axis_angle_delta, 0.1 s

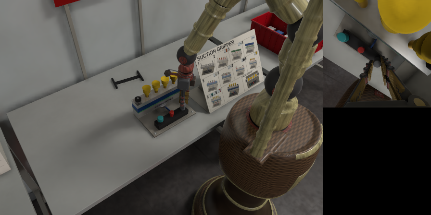R 397 124 87, 0 0 -100, 53 -85 0, 24. Base. Camera -195 831 1018, 50 -48 -72, -70 -72 -1

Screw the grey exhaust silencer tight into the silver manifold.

position: 0.0 0.1 0.0; rotation: 1.00 0.08 0.04 0.4; gripper: 4.0
base: 0.0 0.0 0.0
